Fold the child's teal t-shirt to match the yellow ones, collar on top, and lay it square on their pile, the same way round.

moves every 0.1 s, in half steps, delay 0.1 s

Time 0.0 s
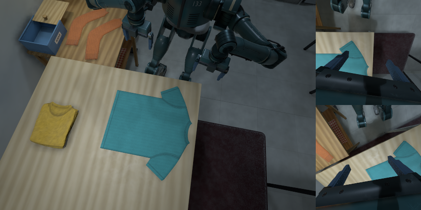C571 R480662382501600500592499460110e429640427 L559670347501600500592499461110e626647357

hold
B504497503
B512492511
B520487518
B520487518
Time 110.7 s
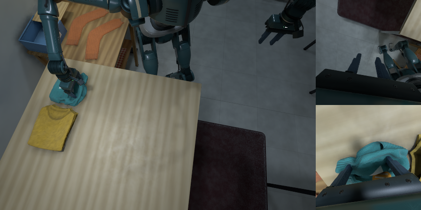C571 R391717347501600499482500402100e395618408 L626653380500600499401500510042e654620446

hold
hold
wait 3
R502504499
R504504499
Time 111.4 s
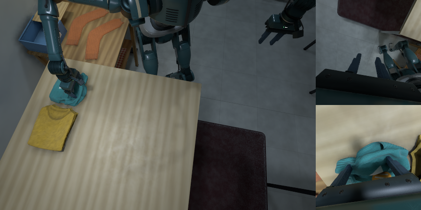C571 R391718347501600500482500402100e395618407 L626653380500600499401500510042e654620446

R511504499
R519504499
R530504497
R536504497
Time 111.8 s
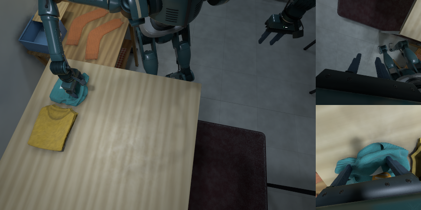C571 R394718347500600500482500402100e395618407 L626653380500600499401500510042e654620446

R545504495
R553504493
R561504489
R564504486
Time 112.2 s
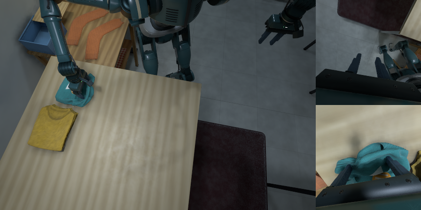C571 R403718346500600500482500402100e395618406 L626653380500600499401500510042e654620446

R566504484
R568504487
R568504487
R568504485
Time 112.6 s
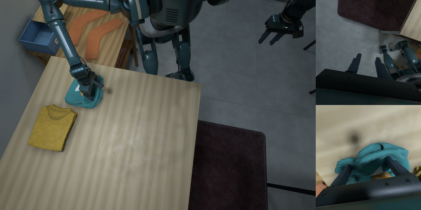C571 R416718343500600500482500402100e395619401 L626653380500600499401500510042e654620446

R568504485
R568504485
R568504485
R568504487
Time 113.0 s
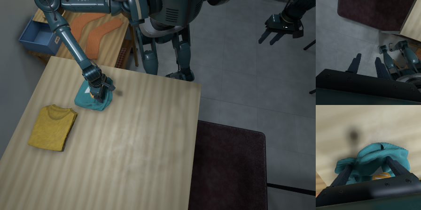C571 R430718341500600500482500402100e396623395 L626653380500600499401500510042e654620446

R566504486
R566504484
R566504484
R568504487
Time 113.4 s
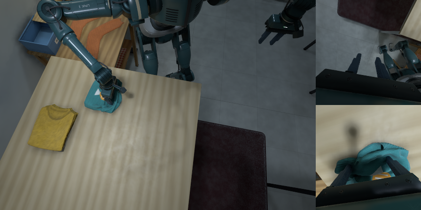C571 R443718338500600500482500402100e397628387 L626653380500600499401500510042e654620446

R568504487
R568504485
R569504483
R566504484
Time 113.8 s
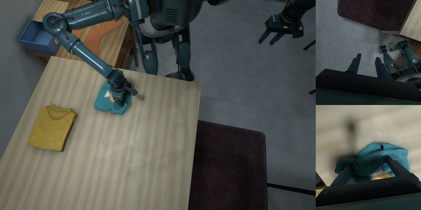C571 R459718335500600500482500402100e402637375 L626653380500600499401500510042e654620446

R566504484
R566504484
R568504485
R568504485
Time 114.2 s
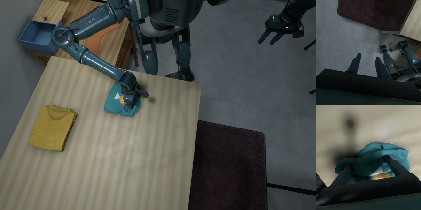C571 R471718332500600500482500402100e406642367 L626653380500600499401500510042e654620446

R568504485
R566504484
R566504486
R562504485
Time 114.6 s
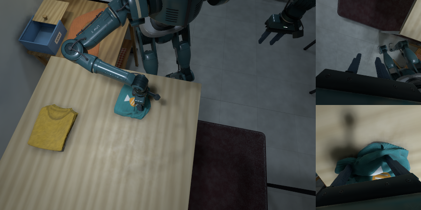C571 R484718329500600500482500402100e415649358 L626653380500600499401500510042e654620446

R557504488
R549504488
R540504490
R533504492
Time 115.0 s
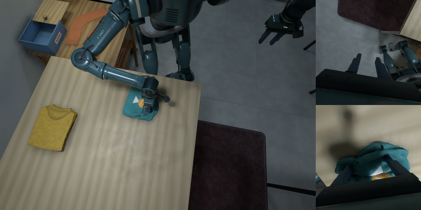C571 R496718327500600500482500402100e425654350 L626653380500600499401500510042e654620446

R524504494
R516504496
hold
hold
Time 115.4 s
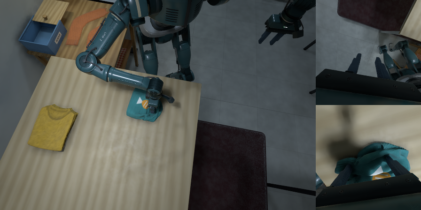C571 R500718326500600500482500402100e428655348 L626653380500600499401500510042e654620446

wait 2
R500494500500500500490
R500484500498502499490
R500468500498502499490
R499450502498502499490
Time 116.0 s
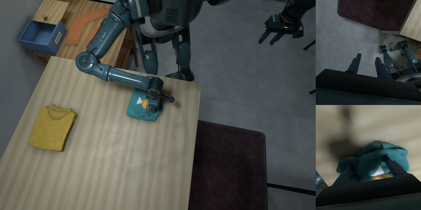C571 R500716327501600499481500402090e428654348 L626653380500600499401500510042e654620446

R499434502500500500460
R501430502500500500460
R499432502500500500464
R499440502
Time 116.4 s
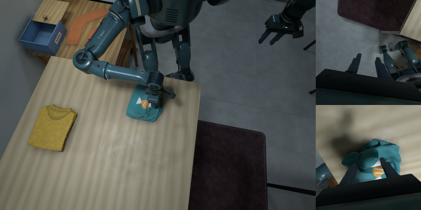C571 R500704327501600499481499402063e427651347 L626653380500600499401500510042e654620446

R498456499
R500474500
R499488502
hold
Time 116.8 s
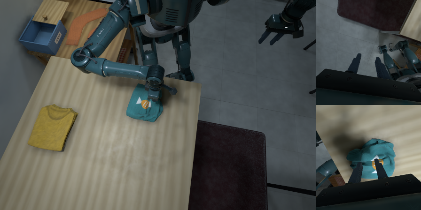C571 R499694327501600499481499402036e427648347 L626653380500600499401500510042e654620446

R500500500
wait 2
B500500499
B500500493
B500500482
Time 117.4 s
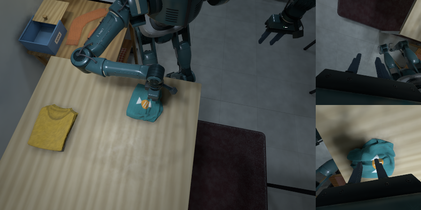C571 R499694327501600499481499402036e427647347 L626653380500600499401500510042e654620446

B500500469
B500500456
B500501444
B499501435
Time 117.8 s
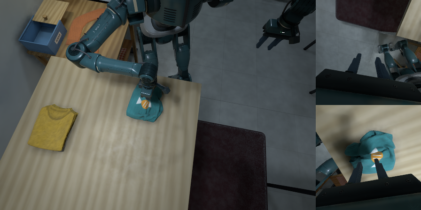C571 R490694329501600499473499404036e420647354 L621653371499600499402500518042e654620435

B499501429
B500500424
B500501422
B500501422
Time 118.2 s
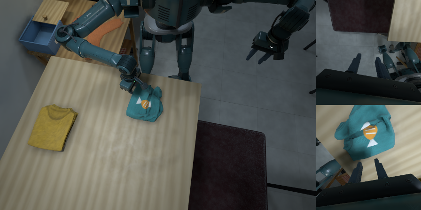C571 R465694340501600499452499412036e401647384 L602653350499600500409500541042e648620401

B499501425
B499500431
B500500437
B500500447
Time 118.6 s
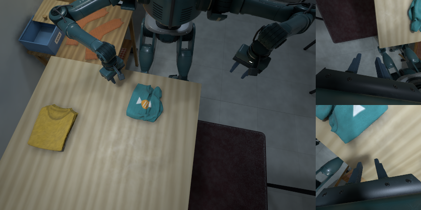C571 R445694354500600499434499425036e392647410 L581653335499600500419500559042e637620375

B500501459
B500500471
B500500484
hold
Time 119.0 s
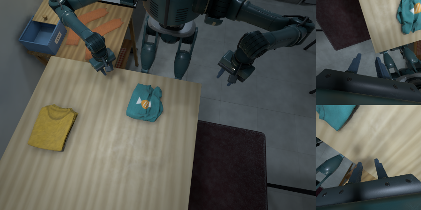C571 R437694362500600499427499432036e390647421 L570653329499600500426500567042e632620366

hold
hold
hold
hold
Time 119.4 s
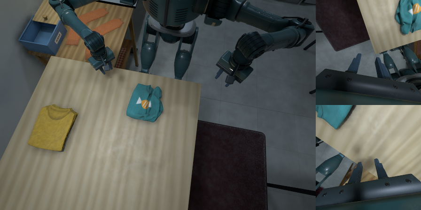C571 R436694363500600499426499433036e390647422 L569653329499600500427500568042e631620365

R504500499500498500503 L496502501500500500494
R507500498501496498500 L489504503499502502500
R514500495499492498500 L478506507499506502500
R520500495497490497495 L469508508499508502500
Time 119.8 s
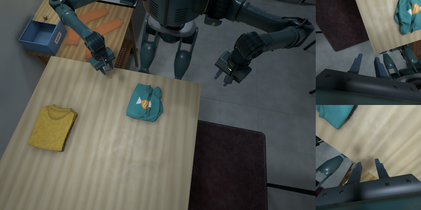C571 R437694363501600499427500431039e390648422 L567654329499600500427499569036e631620364

R527500493497486495500 L458512512497510503500
R534500490498482493500 L450516516497510505500
R538502487498478491500 L440522517496514507500
R545502487496472491500 L431528519496516509500
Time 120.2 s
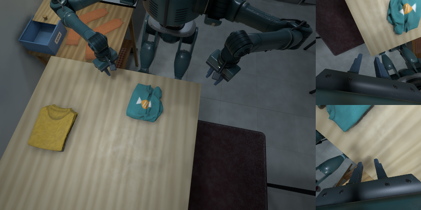C571 R443694361505600497435501424034e391649419 L558657332496600498433499574036e628620361

R547502486496470491500 L424534521496518509500
R551502487495468488500 L424538523496520509500e466500471
R549504486495466488500 L424544523495522511500
R547506487495466488500 L427548524495522511500
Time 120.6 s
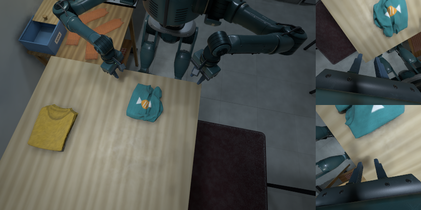C571 R453694358513599496454503411034e394651414 L542664336489599495444498583036e621620355

R546508489495468488500 L430550521495520511500
R544508489495468488500 L435552520496520509500
R540508488495468488500 L437554519496520509500
R538508489495466488500 L439558519495522511500
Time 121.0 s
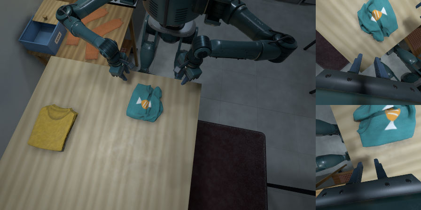C571 R463696356522597497477502403034e397654409 L527675341482598494457497590036e613623349

R536508491495466488500 L444558516495522511500e466522481
R536510491497468489500 L448558515495520511500
R531514492498474491500 L450560516495520511500
R529516493498482493500 L455562515496520509500
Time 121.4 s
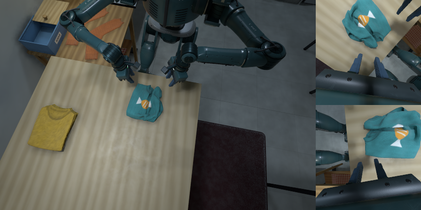C571 R470698354530595500501500400034e400657405 L515687344474596494472498596036e606628344

R524524494499488496500 L462560513496514507500
R520532495499492496500 L466558512498510508500
R516534496499496496500 L473554509498506506500
R513532497501496498500 L480550507499504504500
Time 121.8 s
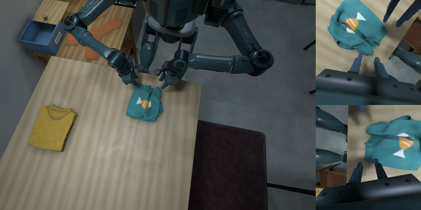C571 R475704352534594503509499400034e403660403 L507700347468595495482499598036e600636341

R511526497501496498500 L484542504
R509520498 L489534503499502502500
R506512500 L493522502
R502508499 L498512501
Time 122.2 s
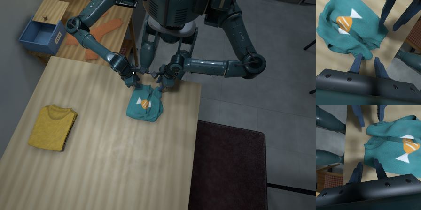C571 R478709352535594504512499401034e405663402 L504708348467594495483499599036e596642341

L500506500499500502500
R500502500
L500500500
R500500500500498500500
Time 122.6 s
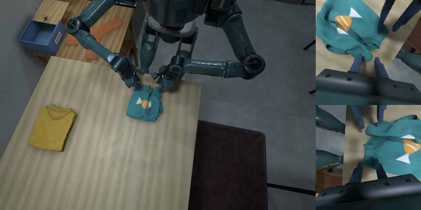C571 R478709352535594503512499401034e405663402 L504709348466594495484499599036e596643341

hold
hold
hold
R500504500501500498500 L498504499
R501508498501500496500 L498510499499500502500
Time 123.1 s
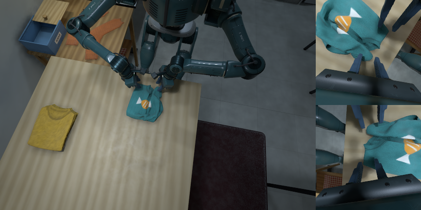C571 R478709352535594504512499401034e405663402 L504709348466594495484499599036e596643341

R501514498500500494500 L498516499498500506500
R503516497500500492500 L499520498498500508500
R503518497501500490500 L498522499499500510500
R501520496502500492500 L497524497500500508500
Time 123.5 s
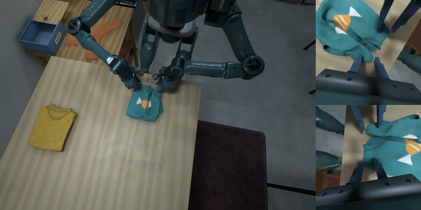C571 R478712351539592504512499401034e405665403 L503713348462592494484500599036e597646341

R501522498502500494500 L499524498498500506500
R502522499 L499524498499500504500
R502524499 L498528499
R502526499 L498528499
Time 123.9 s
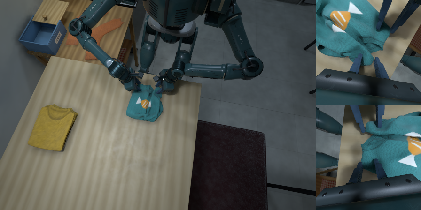C571 R478718351543590505513500401034e406668405 L503719347458591494484499599036e599650343

R502522499 L500524500
R500520500 L502522501
R499516502 L500516500
R499512502 L502510501
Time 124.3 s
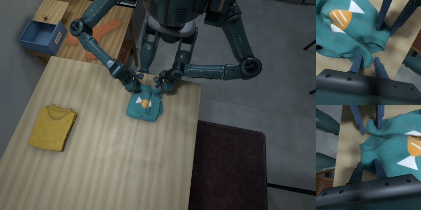C571 R479719350543590504512498401033e406668405 L502720347457590492484501599036e599651343

R499510502
R499508502 L500508500
L500506500
R500506500
hold
L500506500
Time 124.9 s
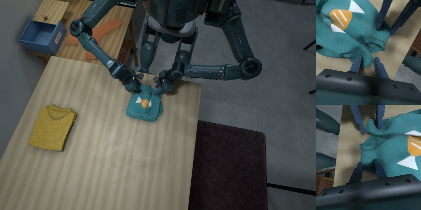C571 R479719350543590504512499401033e406668405 L502719347458590493484500599036e599651343

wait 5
R499506502502502501490 L500506500502500499490
R499506502502502501490 L500506500502500499490
R499506502502500501490 L500506500500500500490
R499506502500500500490 L501506504500500500490
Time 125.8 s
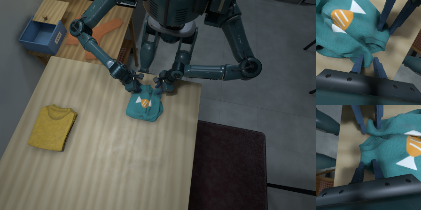C571 R479719350543590504512499401024e406668405 L502719347458591493484500599026e599651343

R499508502500500500490 L501506504502500499490
R498508501502500501493 L501506502502500499492
R498506501502500501495 L499506502502500499492
L501506502502500501495
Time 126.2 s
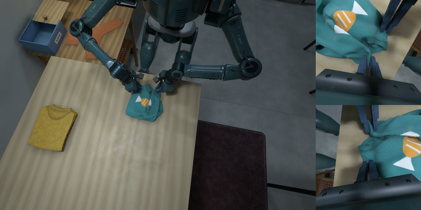C571 R479719350543590504512498401007e406668405 L502719347458590493483500599009e599651343

hold
R499508502
hold
R498506501502500501490
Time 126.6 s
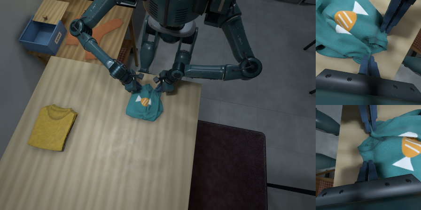C571 R479719350544590504512498401005e406668405 L502719347457590493484500599006e599651343

hold
R498508501
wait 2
R499506502501500502500
hold
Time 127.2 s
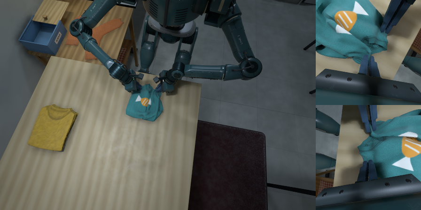C571 R479719350544590504512499401004e406669405 L502719347457590493484500599006e599651343

R498508501
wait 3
R499506502
L499508502
hold
hold
R498504501 L504504501
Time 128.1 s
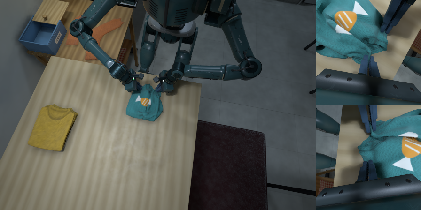C571 R479719350543590504512499401004e406668405 L502719347457590493483500599006e599651343

R497500503 L504502501
R495494503 L508496500501502496500
R494486500501502502500 L511488499
R492476500501504502500 L515480498501502498500
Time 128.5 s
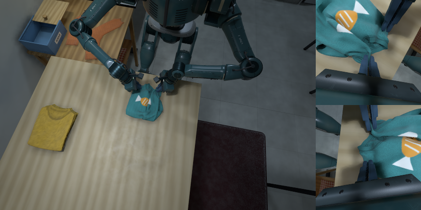C571 R478718351543590505512499401004e406668405 L504719347459591494484500599006e599651343

R490468499 L516472496502502499500
R487462503499504502500 L520464495502504499500
R485456502501504502500 L522458493501504496500
R483452502501504504500 L526454494501504496500
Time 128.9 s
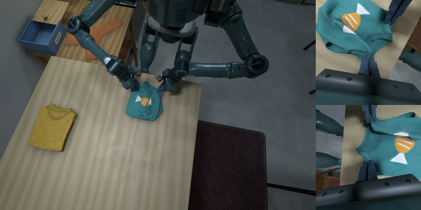C571 R476711351542591503509500400004e404665405 L507712346459591496486499599006e603647344

R481450501501502504500 L527452493502506494500e521462506
R481448503498502506500 L527450491502506494500
R479448501498502506500 L527450491502506494500
R481448501500502506500 L527452493500504494500
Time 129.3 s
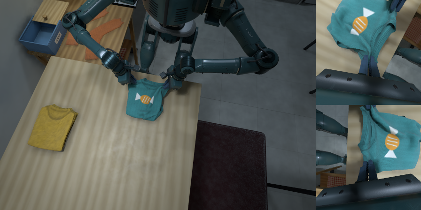C571 R472700351538592502507500400004e401659405 L513702345462593498490498599006e608639345

R483448502501504504500 L522450493500504494500
R487448501501502504500 L516450494502504494500
R492448500501502504500 L510448494501504496500
R496448501501502504500 L508448494499504496500
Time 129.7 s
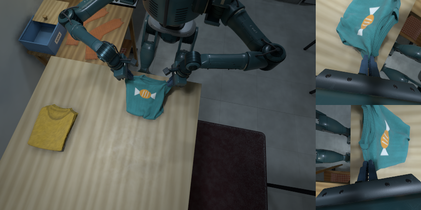C571 R469689351536593502505500400004e400654405 L517691343465594499493498600005e611634347

R496448501 L505448497
R496446501499502502500 L503446497e498468501
R496446499 L503444497501500496500
R498444499501502504500 L503444497501502496500
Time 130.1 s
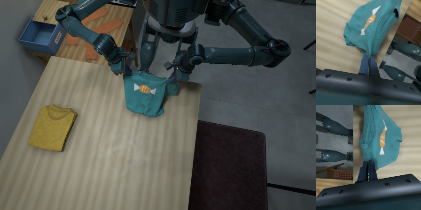C571 R469678352535594501504500400004e400649402 L517680343466594499495499600005e611629347

R498444499 L501446498
R498446499 L501446498
R496446499 L501444498499500496500
R496446499499502502500 L501446498499502496500
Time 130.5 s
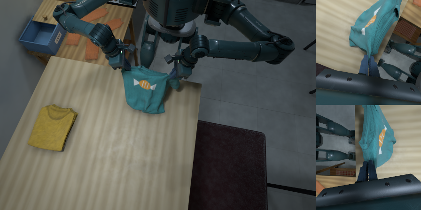C571 R469666352533594501503500400004e401644399 L517668343467595500496498600005e611623347

R498450499 L501448498
R498458499501502502500 L503454497
R496464499 L501462498501500498500
R497470497e501474496 L501470498
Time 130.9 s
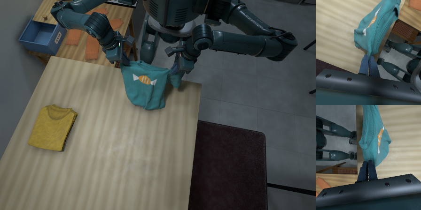C571 R469656351532595501502500400004e402639397 L518658342468595500497499600005e609619347

R498478499499500502500 L501476498
R498486499e498476501 L502484499
R498490499 L501490498
L501496498
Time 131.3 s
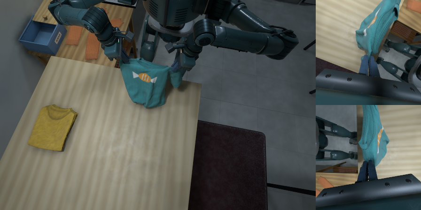C571 R469652351532595501502500400004e402634397 L518653342469595501497498600005e608617347

hold
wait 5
R498498499 L502498501
R500492500 L500494500
R502484501499502502500 L499488502499500498500
